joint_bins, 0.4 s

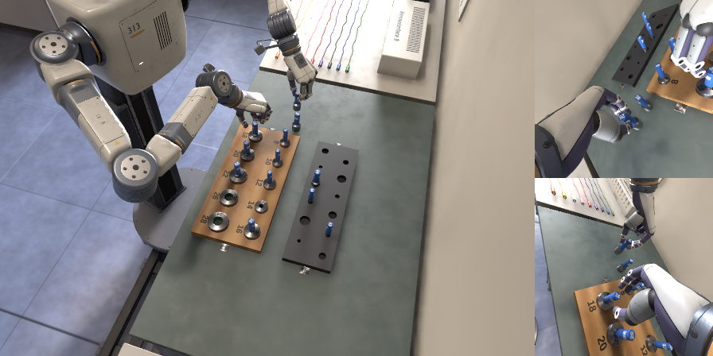R joints 71 17 -92 120 42 -65 46, 372 110 103, 4 1 -100, 46 89 2, 36, tips 14 21 124, 24 72 125, 6 72 125, -9 39 63, -21 39 57. L joints 5 78 -24 136 43 -57 46, 413 288 98, 0 0 -100, -97 22 0, 10, tips 15 -34 124, 24 -61 125, 6 -58 125, -10 -41 58, -21 -41 52. Torso joints 780. Camera 921 -539 1009, -35 46 -82, 80 61 0

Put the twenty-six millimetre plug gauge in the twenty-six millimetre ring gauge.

140 173 138 150 143 127 133 96 128 128 128 128 128 128 128 128 128 128 128 129 127 128 129 205 74 108 127 155 60 98 0 128 128 128 128 128 128 128 128 128 128 128 128 128 127 127 128
